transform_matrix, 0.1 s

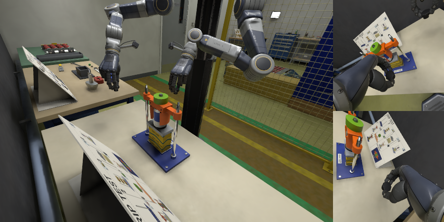R 472 -272 236, 0 1 -100, 93 35 0, 24, tips 15 26 124, 24 65 125, 6 65 125, -10 42 56, -22 41 51. L 362 -12 235, 0 0 -100, -99 14 0, 24, tips 15 -27 124, 24 -66 125, 6 -67 125, -10 -42 56, -22 -41 51. Base. Camera 1007 198 517, -80 -31 -51, -39 92 5
right matrix: -0.355 0.935 -0.002 0.472 0.935 0.355 0.006 -0.272 0.007 0.001 -1.000 0.236; gripper: 0.024; thumb: 0.015 0.026 0.124; index: 0.024 0.065 0.125; middle: 0.006 0.065 0.125; ring: -0.010 0.042 0.056; little: -0.022 0.041 0.051
left matrix: -0.143 -0.990 0.002 0.362 -0.990 0.143 -0.002 -0.012 0.002 -0.002 -1.000 0.235; gripper: 0.024; thumb: 0.015 -0.027 0.124; index: 0.024 -0.066 0.125; middle: 0.006 -0.067 0.125; ring: -0.010 -0.042 0.056; little: -0.022 -0.041 0.051
base: 0.000 0.000 0.000

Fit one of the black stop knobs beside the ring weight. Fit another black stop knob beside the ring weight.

right matrix: -0.354 0.935 -0.001 0.471 0.935 0.354 0.006 -0.272 0.007 0.001 -1.000 0.237; gripper: 0.009; thumb: 0.016 0.043 0.120; index: 0.023 0.056 0.123; middle: 0.006 0.059 0.123; ring: -0.010 0.043 0.055; little: -0.021 0.041 0.051
left matrix: -0.144 -0.990 0.002 0.362 -0.990 0.144 -0.002 -0.013 0.002 -0.002 -1.000 0.236; gripper: 0.009; thumb: 0.015 -0.042 0.120; index: 0.023 -0.059 0.123; middle: 0.006 -0.059 0.123; ring: -0.010 -0.043 0.055; little: -0.021 -0.041 0.052
